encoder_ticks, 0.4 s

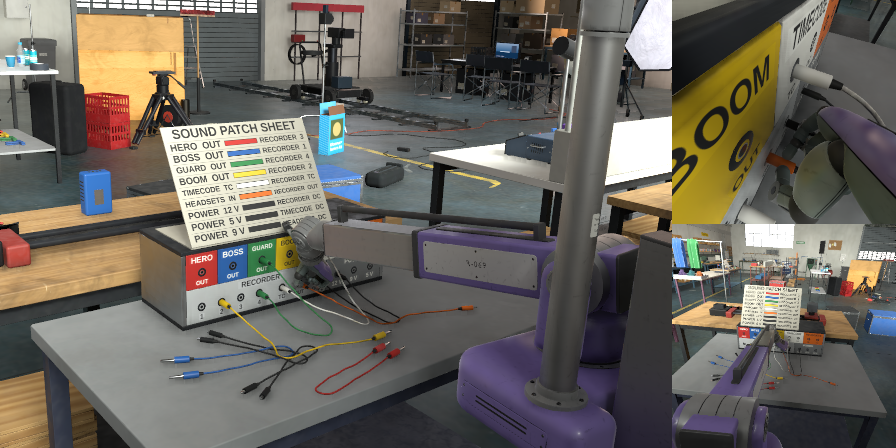R joints -9 81 264 -31 -60 111, 893 62 45, 42 25 -87, 17 -96 -20, 0, tips 17 35 105, 19 57 103, 7 32 70, -8 29 64, -17 31 57. Torso joints 654. Base. Camera -682 967 751, 81 -51 -28, -53 -85 4
1944,2967,264,1699,1365,3314,0,17,35,105,19,57,103,7,32,70,-8,29,64,-17,31,57,654,0,0,2048

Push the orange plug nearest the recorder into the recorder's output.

1944,2967,265,1699,1365,3314,8,18,29,104,18,66,105,7,34,82,-8,30,74,-18,31,63,654,0,0,2048
